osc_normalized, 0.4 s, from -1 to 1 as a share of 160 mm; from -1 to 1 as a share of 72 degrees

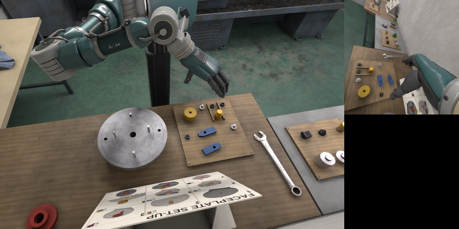R 464 7 295, 0 12 -99, 61 79 10, 96, tips 15 -12 123, 21 106 124, 4 106 125, -13 107 122, -28 104 102. Base. Camera 839 -230 734, -55 19 -82, 30 95 2

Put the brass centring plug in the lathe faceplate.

[-0.063, 0.122, -0.067, -0.075, -0.003, 0.079, -1.00, 0.000, 0.000, 0.000, 0.000, 0.000, 0.000, 0.000, 0.000, 0.000, 0.000, 0.000, 0.000, 0.000, 0.000, 0.000, 0.000, 0.000, 0.000]
